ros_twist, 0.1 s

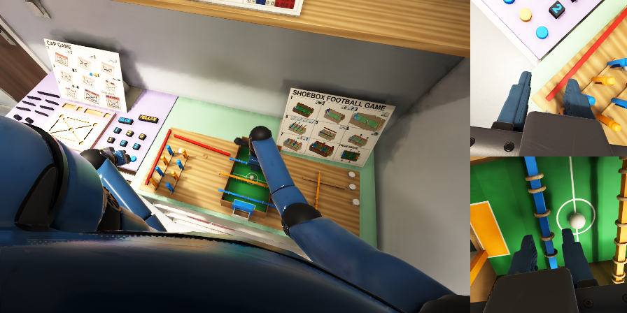R 514 48 74, 0 0 -100, -100 1 0, 32. L 328 538 196, 40 30 -87, 60 -80 0, 40. Base. Camera 93 18 909, 46 13 -88, 28 -96 0

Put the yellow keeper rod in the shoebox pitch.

right_twist: {linear: {x: -0.005, y: -0.011, z: 0.007}, angular: {x: 0.00, y: 0.00, z: 0.00}}
right_gripper: {position: 0.032}
left_twist: {linear: {x: 0.000, y: 0.000, z: 0.000}, angular: {x: 0.00, y: 0.00, z: 0.00}}
left_gripper: {position: 0.040}
cmd_vel: {linear: {x: 0.000, y: 0.000}, angular: {z: 0.00}}
